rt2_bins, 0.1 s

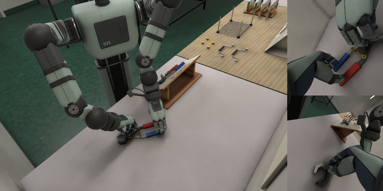R 479 -100 32, 0 0 -100, -34 94 0, 10, tips 11 25 105, 18 45 106, 4 49 106, -11 52 102. L 508 17 26, 0 1 -100, -99 13 0, 37, tips 12 -14 105, 18 -65 106, 3 -64 105, -10 -65 102. Base. Camera 966 -157 675, -69 21 -69, 39 92 -11

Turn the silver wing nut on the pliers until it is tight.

0 128 130 128 128 128 86 255 129 135 126 128 126 126 128 126 127 128 127 128 128 128 128 128 128 128 141 128 128 128 128 128 128 128 128 128 128 128 128 128 128 128
